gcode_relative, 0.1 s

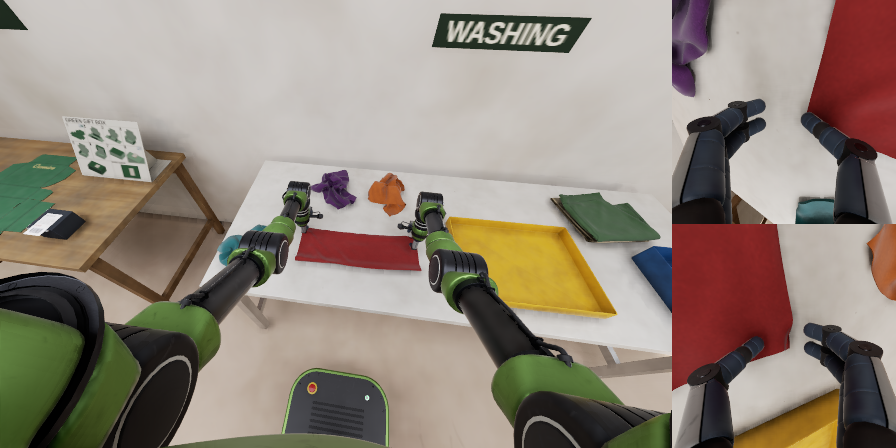R 721 -237 30, 35 0 -94, 94 -1 35, 44, tips 0 -31 146, 12 30 146, -12 30 147. L 748 232 29, 47 1 -88, -88 0 -47, 38, tips 0 28 145, 12 -28 147, -12 -27 146. Base. Head 8 52. Camera 110 10 861, 61 9 -79, 14 -99 0

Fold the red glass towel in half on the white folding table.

T1 G91 G1 X0.0 Y0.0 Z0.0 A0.0 B0.0 C0.0 S43.6
T2 G91 G1 X-1.9 Y-0.1 Z-0.3 A0.0 B0.0 C0.0 S46.2
